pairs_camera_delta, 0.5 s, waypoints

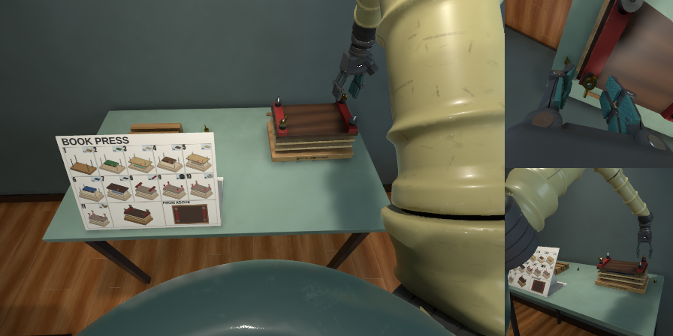R 341 -279 894, 1 62 79, -98 16 -12, 54. Head -14 52. Camera 721, 0 -62 -78

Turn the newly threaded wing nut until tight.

position x=+0 y=+1 z=+0 rotation rx=-0.4 ry=-35.0 rz=-44.9
